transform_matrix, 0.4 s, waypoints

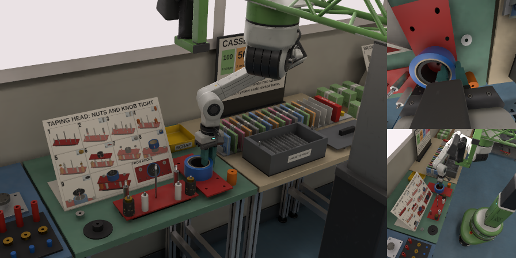R 597 -11 64, 0 -1 -100, 0 -100 1, 21. Base. Camera -572 830 931, 74 -49 -46, -54 -84 4
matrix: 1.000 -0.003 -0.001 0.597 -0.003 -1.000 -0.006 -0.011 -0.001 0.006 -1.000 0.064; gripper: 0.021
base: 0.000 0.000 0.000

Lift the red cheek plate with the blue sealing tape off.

matrix: 1.000 -0.003 -0.001 0.597 -0.003 -1.000 0.003 -0.011 -0.001 -0.003 -1.000 0.043; gripper: 0.036
